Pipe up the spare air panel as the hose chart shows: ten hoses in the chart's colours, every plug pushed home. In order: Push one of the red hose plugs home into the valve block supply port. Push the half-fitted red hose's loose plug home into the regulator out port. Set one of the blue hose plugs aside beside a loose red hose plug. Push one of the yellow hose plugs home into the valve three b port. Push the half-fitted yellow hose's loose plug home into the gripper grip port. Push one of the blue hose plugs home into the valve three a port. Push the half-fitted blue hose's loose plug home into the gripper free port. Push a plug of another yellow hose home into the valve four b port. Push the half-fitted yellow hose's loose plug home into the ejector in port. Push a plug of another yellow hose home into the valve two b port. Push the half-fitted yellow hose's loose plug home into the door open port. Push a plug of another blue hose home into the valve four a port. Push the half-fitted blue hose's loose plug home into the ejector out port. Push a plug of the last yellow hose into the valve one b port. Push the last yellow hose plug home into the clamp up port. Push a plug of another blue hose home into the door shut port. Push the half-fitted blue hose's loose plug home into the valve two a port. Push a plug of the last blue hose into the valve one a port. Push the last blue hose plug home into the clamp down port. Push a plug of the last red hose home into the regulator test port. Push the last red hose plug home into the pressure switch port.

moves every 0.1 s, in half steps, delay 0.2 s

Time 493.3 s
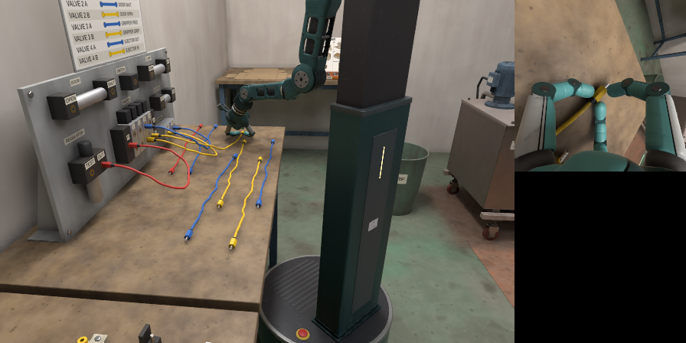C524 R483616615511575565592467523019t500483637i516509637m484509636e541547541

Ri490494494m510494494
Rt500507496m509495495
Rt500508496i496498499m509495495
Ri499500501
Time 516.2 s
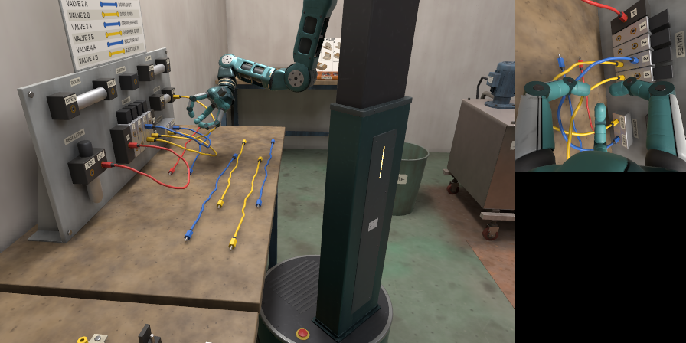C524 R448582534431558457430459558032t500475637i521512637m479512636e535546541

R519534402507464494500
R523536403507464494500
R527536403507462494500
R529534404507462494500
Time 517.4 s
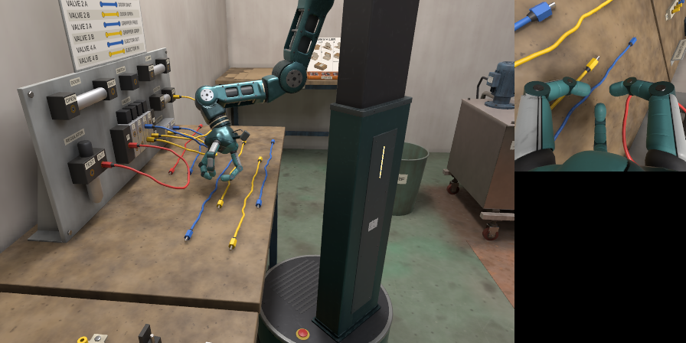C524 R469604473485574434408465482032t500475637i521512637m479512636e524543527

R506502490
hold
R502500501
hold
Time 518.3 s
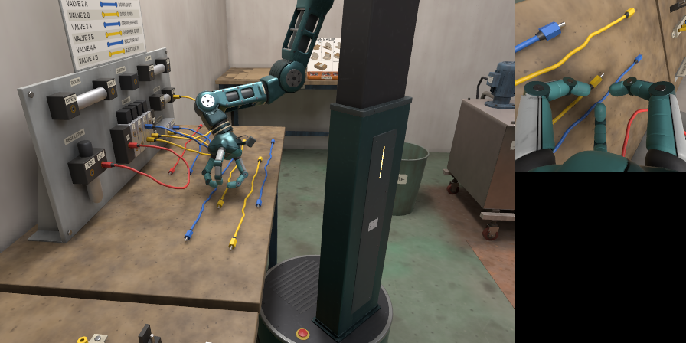C524 R473607467490575435410466474032t500475637i521512637m479512636e523542524

hold
hold
hold
R500504496507498499500
R498506488515498495500
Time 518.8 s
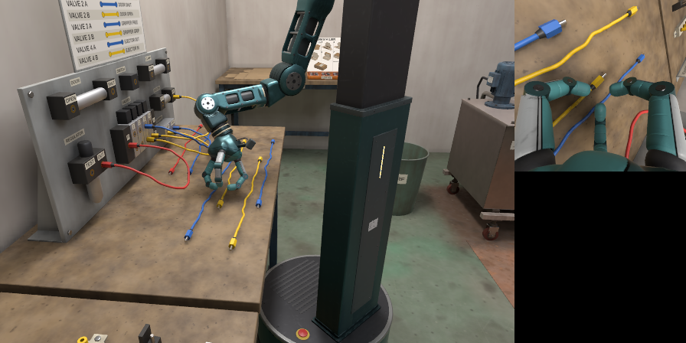C524 R473608467490575435410466474032t500475637i521512637m479512636e523544524

R495510481524498495500
R495514476532496496500
R496518474535496495500
R497522477530496495500
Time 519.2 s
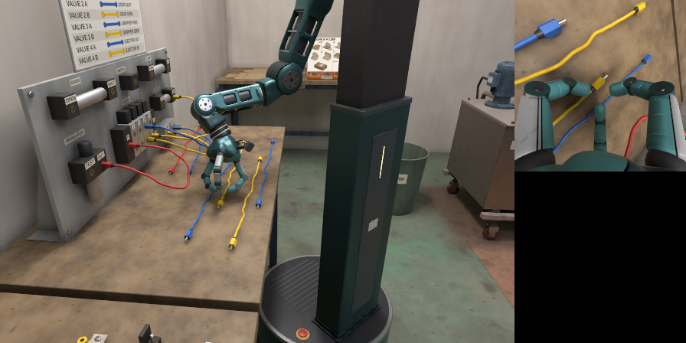C524 R473610465493582443409471470032t500475637i521512637m479512636e519543520

R498520484520498498500
R501514492509498499500
R508506497503500499500
R516502498
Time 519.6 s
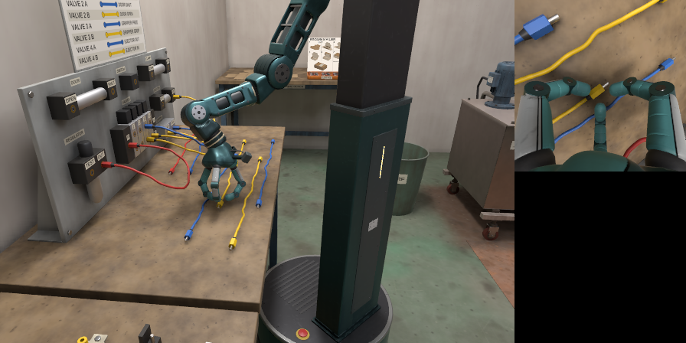C524 R472615461497592461409481462032t500475637i521512637m479512636e511536510

R522500498
R525498497
R520500498
R514500497
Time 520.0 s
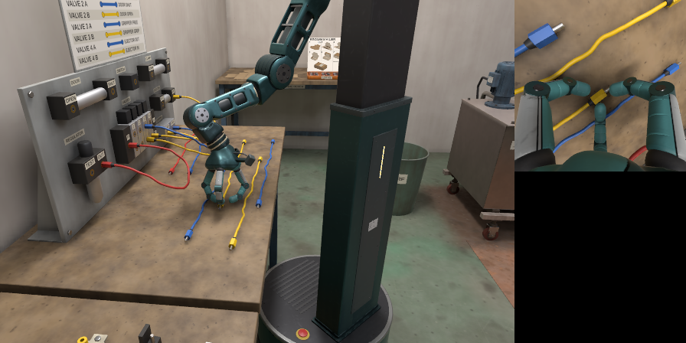C524 R475616460497593462409482462032t500475637i521512637m479512636e513537510

R507500499
hold
hold
hold
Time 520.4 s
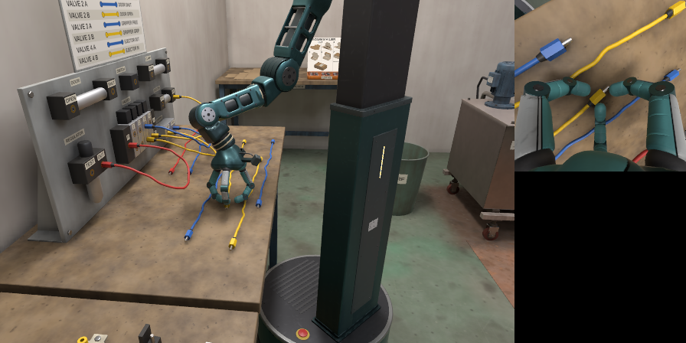C524 R479616460497593462409482462032t500475637i521512637m479512636e516539511

R499498502496498500500
R498498504488496502500
R500498506480494502500
R499498508476494501500
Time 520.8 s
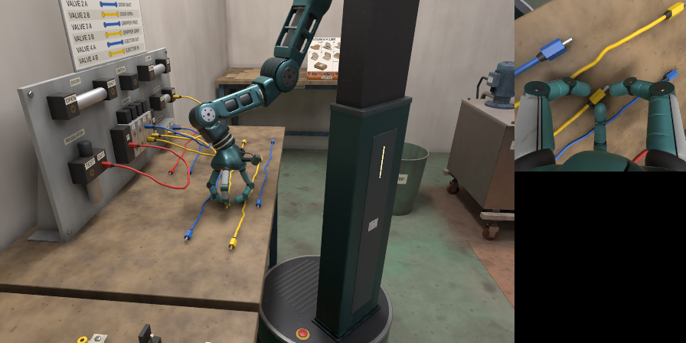C524 R479615460497592460410481462032t500475637i521512637m479512636e516539511

R496500509473494502500
R497502507473494502500
R498504506476494501500
R498506504482496501500
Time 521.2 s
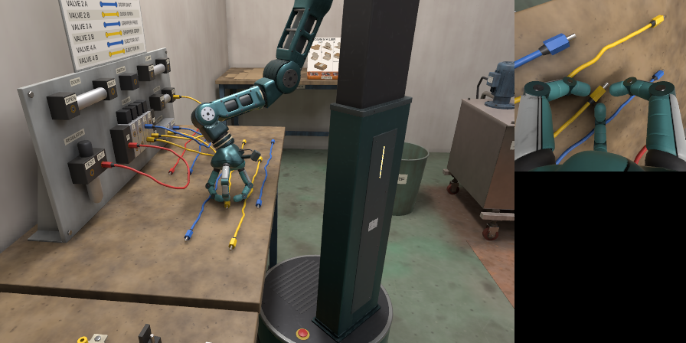C524 R478615461498583444412472462032t500475637i521512637m479512636e518541517

R498510504488498502500
R499510502494498500500t500501500
R499510502
hold
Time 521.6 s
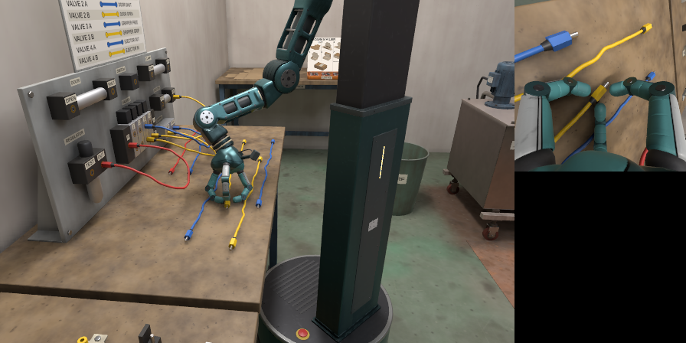C524 R478616462500575434413468463031t500476636i521512637m480512636e518542519

Rt500499501m498501501
hold
Rt500502501i497498500m501500501
Rt500508501i492496500m506497501
Rt500501500i498499499m501500500
Rt500504497i494497496m506497497
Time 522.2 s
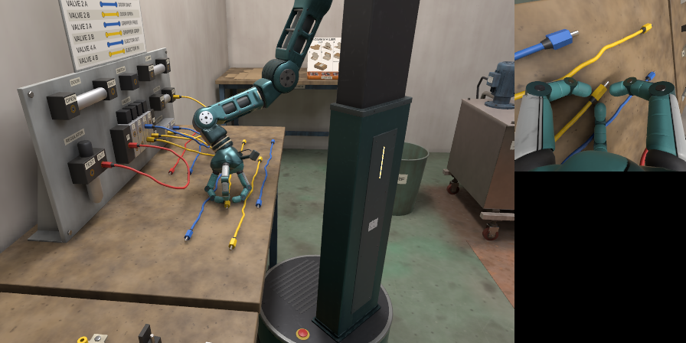C524 R478616462500575434413467463030t500477636i520512637m481511636e517541519

Rt500507495i490494493m510494494
Rt500508496i489494493m511494494
hold
Rt500506497i496497498m507496496
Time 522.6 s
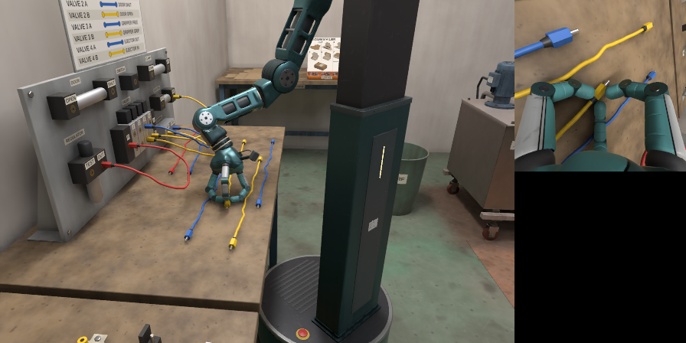C524 R477616462500575434413467463015t500483634i513507634m486508633e517541519

Ri497498500
Rt500506496
Rm507495495
Rm507495494
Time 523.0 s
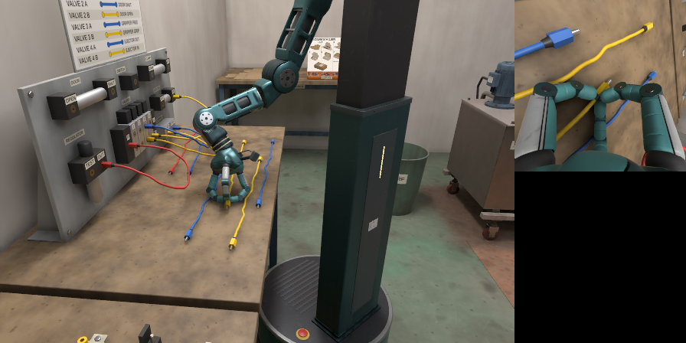C524 R477617462500575434413467463009t500485635i509505631m488507634e517541519

Ri498499500m507495494
hold
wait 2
R503496499
R503490499t500507495i499499501m507494494
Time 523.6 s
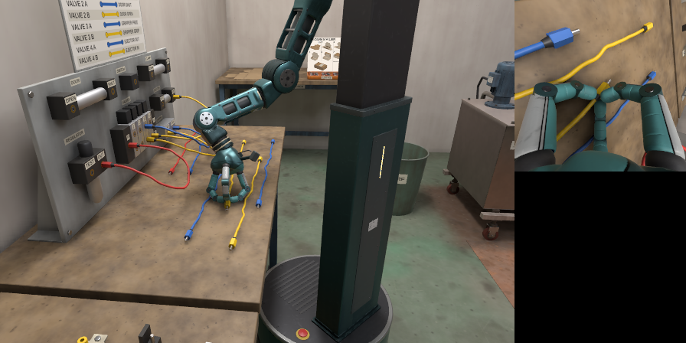C524 R477616462500575434413467463009t500485635i509505631m488507634e517542519

R501478498t500506496i500500502m506495495
R500472500500500500500t500504496i502501503m504496496
R500472500m504496496
R500476500t500503500i497498499m504498499
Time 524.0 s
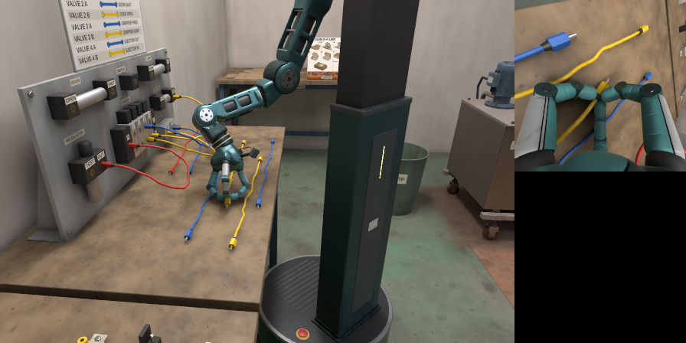C524 R478613462500575434413467463008t500486634i509505633m489506634e518542520

R500486500t500504499i495497497m505497498
hold
Rt500505498m506497497
Ri496498498
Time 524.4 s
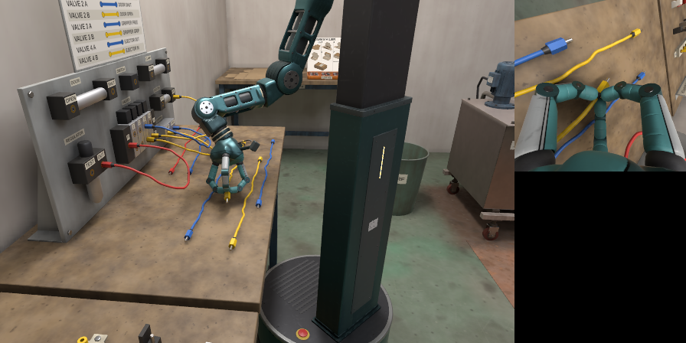C524 R478609462500575434413467463007t500487635i509505634m490506635e520543521

Rt500505498
Ri498499500
R500502500t500504498i500500501m505497497
R500508500t500503499i501500502m504498498
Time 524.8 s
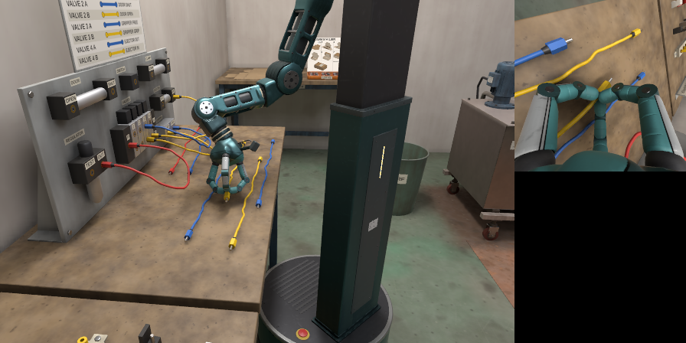C524 R478609462500575434413467463004t500488636i506503632m490506635e520543521

R500516500i502501502m503498498
R500522500t500502499i502501503m502499499
R500524500499500502500
R500520500t500502499
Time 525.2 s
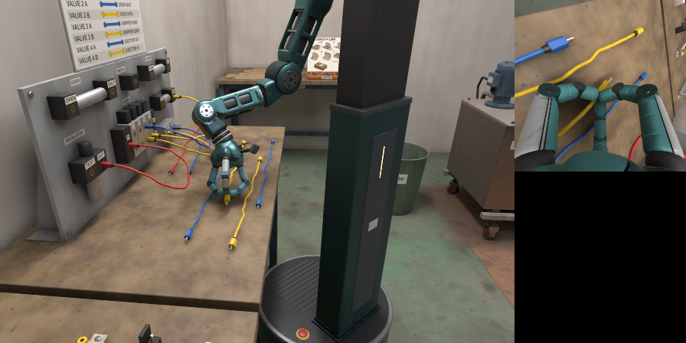C524 R478612462500575434413467463004t500488636i506504633m490506636e519543520

R500512500i501501501
R500506500m501499499
R500502500i502501501
Rt500501499
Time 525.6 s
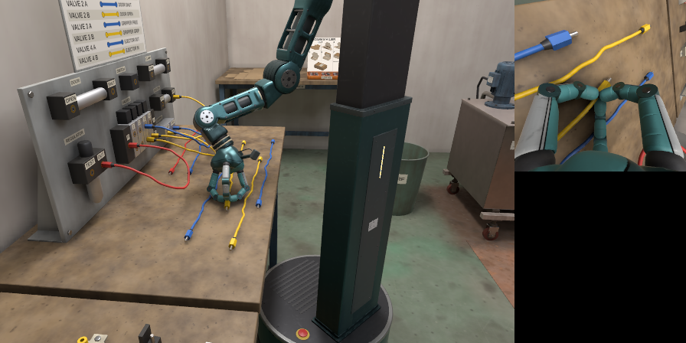C524 R478615462500575433413467463005t500488636i507504634m490506636e518542520

hold
Ri501501501
Rt500498500i504502502m498501500
Rt500492501i509505502m493504500
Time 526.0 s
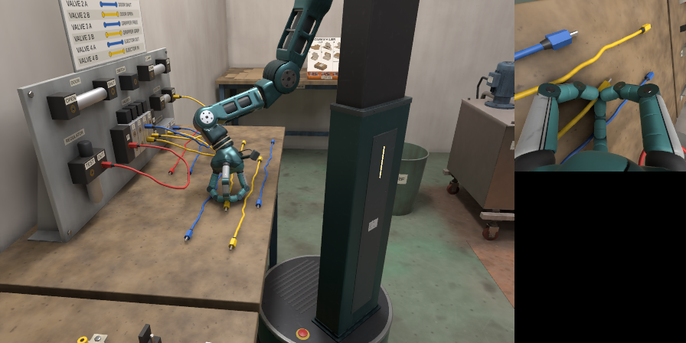C524 R478616462500575433413467463006t500488636i508505635m489506637e518542520

Rt500488500i512507501m490506500
hold
hold
hold
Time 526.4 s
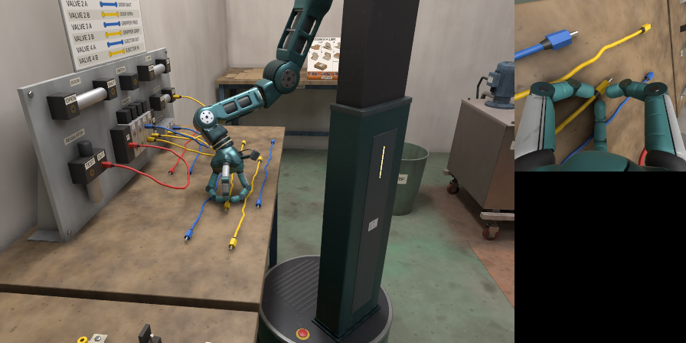C524 R478616462500575433413467463024t500479637i517510636m482510636e518542520

hold
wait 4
R500500496500502500500
R498502488
R495504485
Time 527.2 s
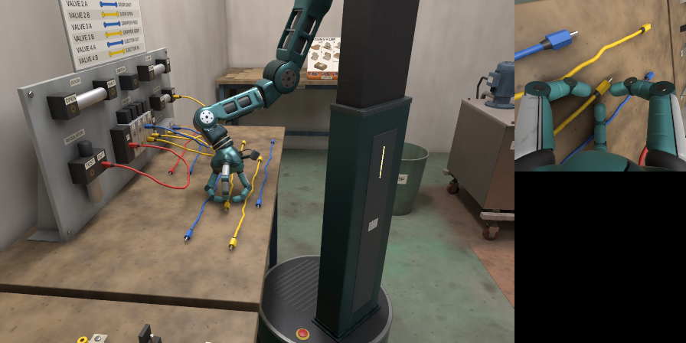C524 R478616461500575434413467463032t500476636i521512636m479512637e518542520

R495504485
R496506490
R498508495t500499501
R499508497
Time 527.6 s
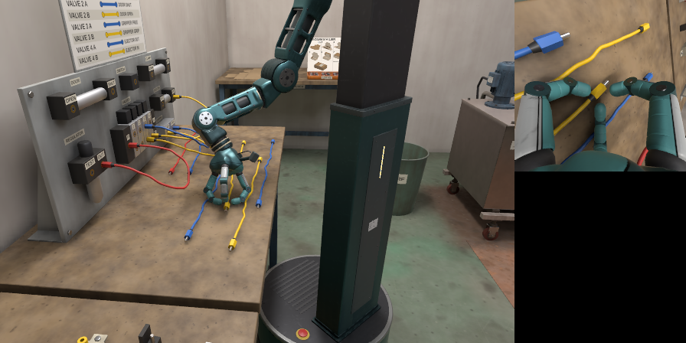C524 R477616459499575434413467464031t500476636i521512636m480512636e516541518

Rm499501501
hold
hold
R502504496m498501501
R502500496
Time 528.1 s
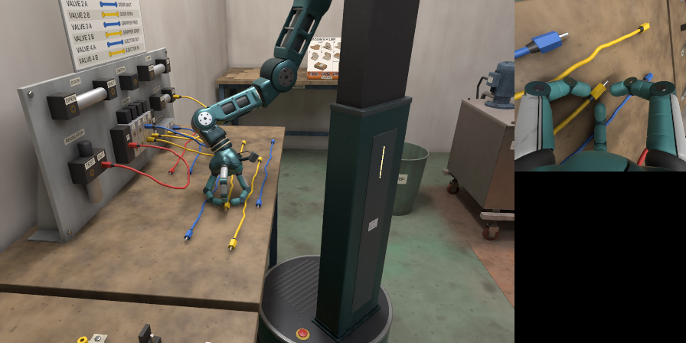C524 R477616459500575434413467463031t500476636i521512636m480512636e515540517

R502500496
R503500497
R503504497
R503508499
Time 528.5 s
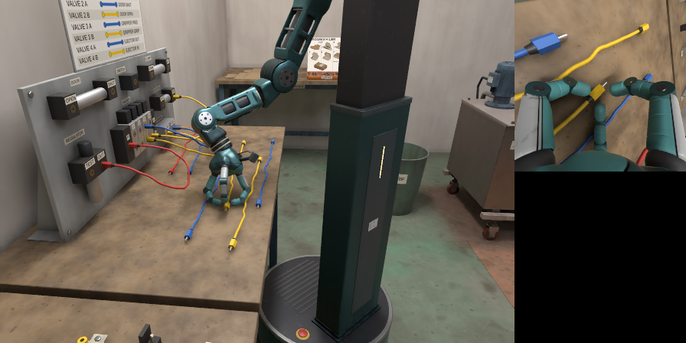C524 R477616458499575434413467464033t500475637i521512636m478512637e516541518

R502510501
hold
Rm501500500
hold
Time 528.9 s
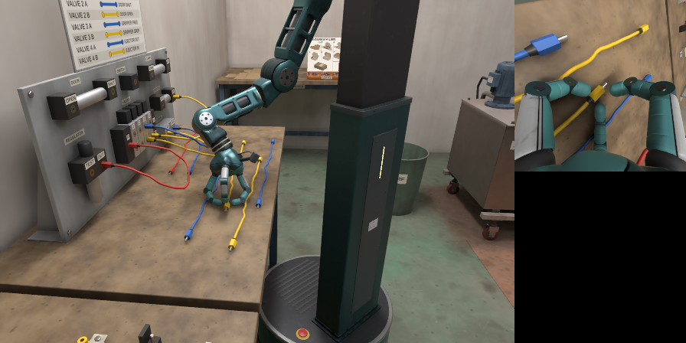C524 R477616458499575433413467464033t500476636i521512636m478513637e516541517

hold
R502504501
R504500502
R503498503
R503500503
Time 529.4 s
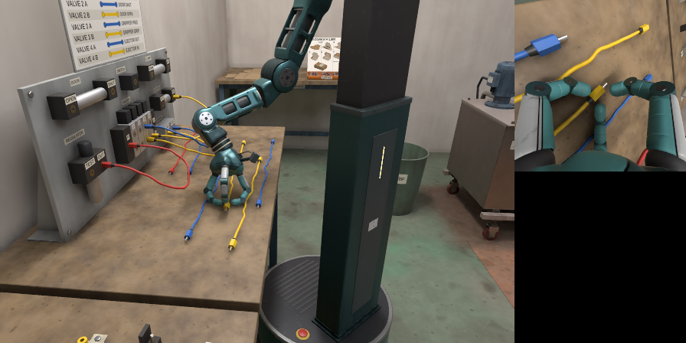C524 R477616458499575434413467464032t500476637i521512636m479512637e516541517

R501504503
R500508500
R500510500
hold
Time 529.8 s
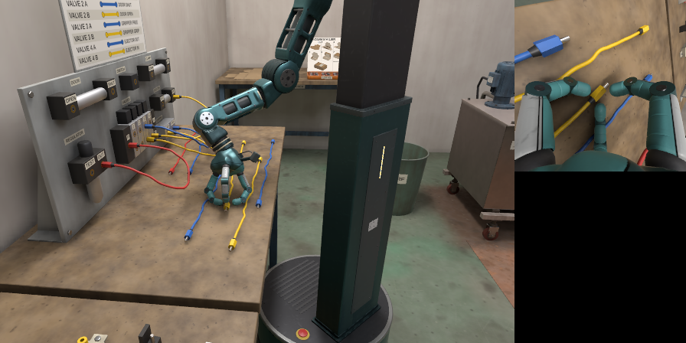C524 R478616458499575433413467464032t500476637i521512636m479512637e517541518

hold
Rt500503500i498499500m502499500
Rt500509500i493496500m507496500
Rt500504500i497498500m503498500
Rt500503498i495497497m505497497
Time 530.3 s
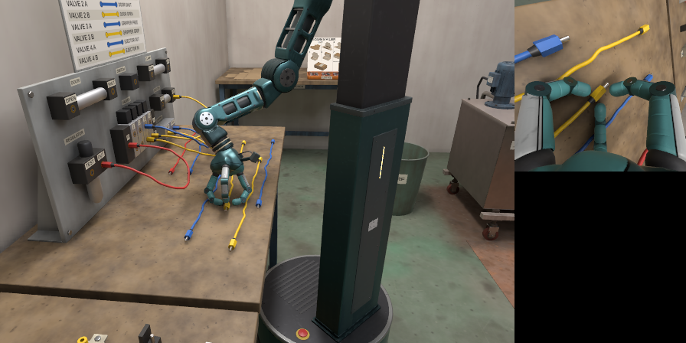C524 R477616458499575434413467464030t500477636i520512636m480512636e516541518

Rt500505496i491495494m509495494
Rt500507496i489494493m511494493
Rm508495495
Rt500507497i495497498m508495496
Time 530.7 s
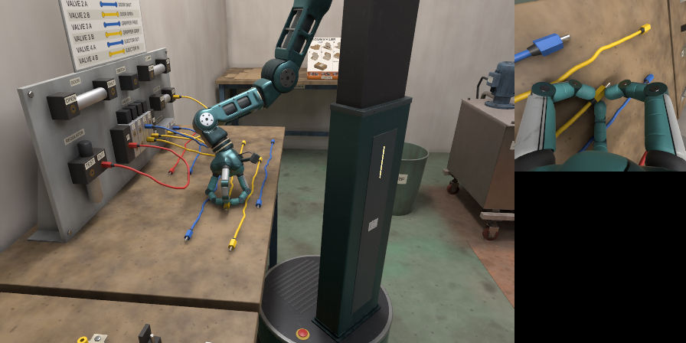C524 R478616458499575434413467464015t500483634i512507633m486508634e516541518

Rt500508496m509495496
hold
Rm509495494
hold
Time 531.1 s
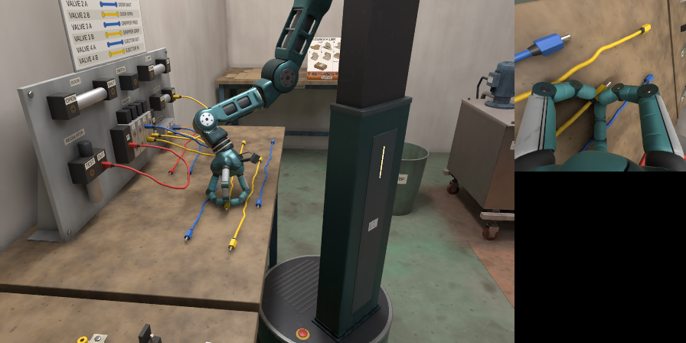C524 R478616458499575434413467464009t500484636i505503630m487508635e516541518

hold
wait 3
R500498500
R500490500
R500478500i501501502m507495495
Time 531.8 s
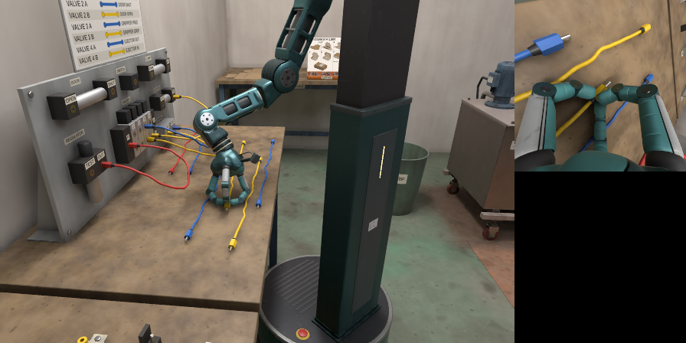C524 R478616458499575434413466464008t500484636i505503630m487508635e517541518

R500470500t500506496i503502502m506496496
R500472500m506496496
R502476501
Rt500504498i503502503m503498498
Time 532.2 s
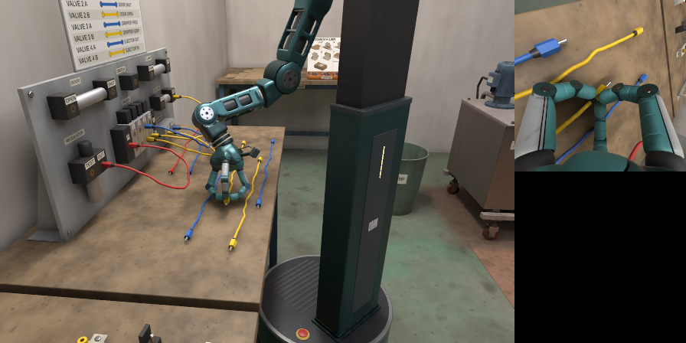C524 R477612458499575434413467464010t500484636i507504631m487508635e518542519

R501496498
Ri502501502
hold
hold
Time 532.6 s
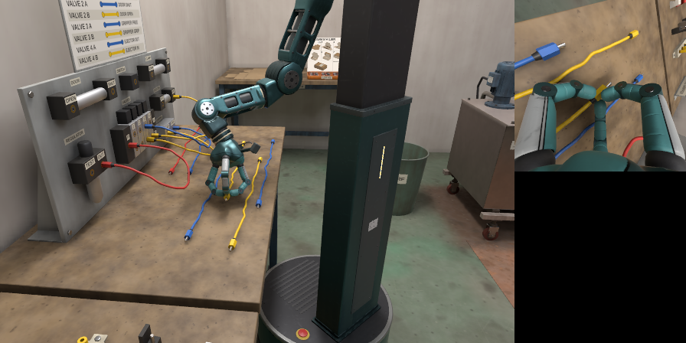C524 R478609458499575434413467464012t500484636i510506634m486508635e520543519

hold
R497492503500502500500
R491484505501504503500
R482478512503512503500
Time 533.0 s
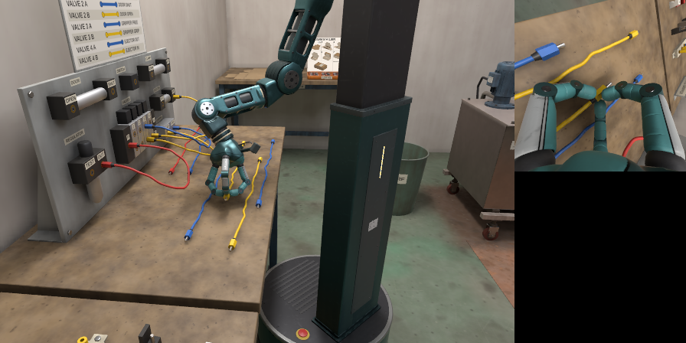C524 R478609458499575433413467464012t500484636i510506634m486508636e520543519

R473474519504520506500
R466472529503526508500
R462472534503530508500
R463472537505532509500
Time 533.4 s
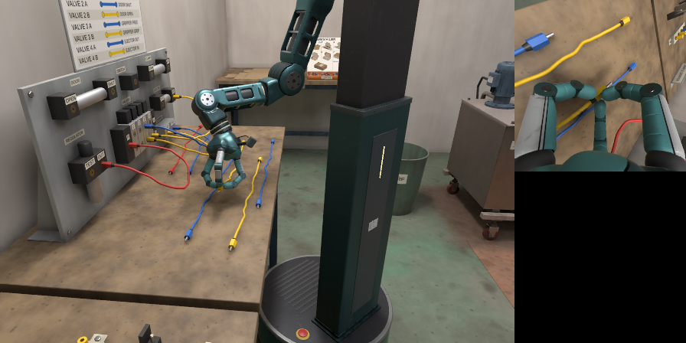C524 R473604462489576436411464473012t500484636i510506634m486508636e522544521

R462472538504532510500
R462474540504532510500
R462474540505534509500
R464474539503534508500
